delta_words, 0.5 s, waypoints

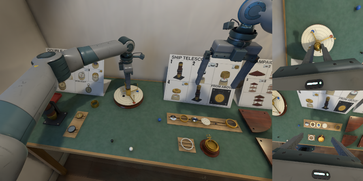R 325 323 401, 0 100 0, 99 0 -17, 128. L -52 513 620, 0 100 0, 19 0 -98, 32. Base. Head 10 42. Camera 628, 0 67 74, 100 0 0

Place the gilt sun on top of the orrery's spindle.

R right 0 L down 2 cw 73 close 32 B500500500 E499500
